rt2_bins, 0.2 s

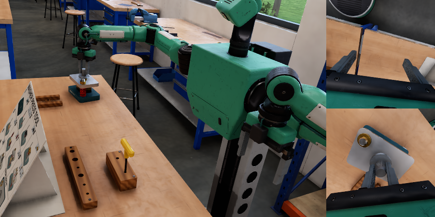R 407 -713 1018, 0 0 -100, -71 70 0, 24. L 333 417 1172, 0 0 -100, 0 100 0, 110. Base. Camera 893 802 1592, -50 -75 -43, -85 51 11

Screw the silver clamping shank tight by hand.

0 128 128 128 129 129 129 166 128 128 128 128 128 128 0 128 128 128
